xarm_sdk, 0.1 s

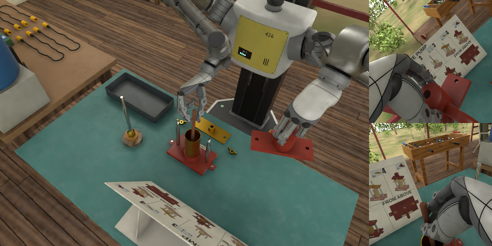R 630 16 225, 46 47 -75, 71 -70 0, 9, tips 16 37 134, 26 63 135, 7 61 136, -11 44 72. L 612 288 356, 0 0 -100, -98 17 0, 43, tips 14 -21 134, 26 -79 136, 8 -80 136, -11 -47 60. Base. Camera 1078 298 878, -50 -36 -79, -59 81 1
right.set_servo_cartesian([630.4, 16.1, 225.0, -179.9, -41.0, 45.1])
right.set_gripper_position(71)
right.move_thumb(16.3, 37.0, 134.1)
right.move_index(25.6, 62.9, 135.3)
right.move_middle(7.3, 61.0, 135.8)
right.move_ring(-10.9, 43.5, 71.7)
left.set_servo_cartesian([612.3, 288.3, 355.8, -179.9, -0.3, -100.0])
left.set_gripper_position(352)
left.move_thumb(13.6, -20.5, 134.0)
left.move_index(26.4, -79.4, 135.7)
left.move_middle(7.7, -80.1, 135.7)
left.move_ring(-10.8, -46.6, 60.5)
base.move(0.0, 0.0, 0.0)

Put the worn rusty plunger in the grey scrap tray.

right.set_servo_cartesian([629.8, 16.0, 225.3, -179.9, -41.0, 45.1])
right.set_gripper_position(38)
right.move_thumb(17.1, 38.6, 134.0)
right.move_index(25.6, 57.9, 135.4)
right.move_middle(6.3, 61.4, 135.6)
right.move_ring(-10.9, 43.5, 71.8)
left.set_servo_cartesian([612.0, 288.2, 359.3, -179.9, -0.3, -100.0])
left.set_gripper_position(230)
left.move_thumb(14.7, -56.5, 123.0)
left.move_index(23.7, -60.7, 131.2)
left.move_middle(7.0, -63.9, 130.6)
left.move_ring(-10.8, -46.1, 60.4)
base.move(-0.1, 0.0, 0.0)
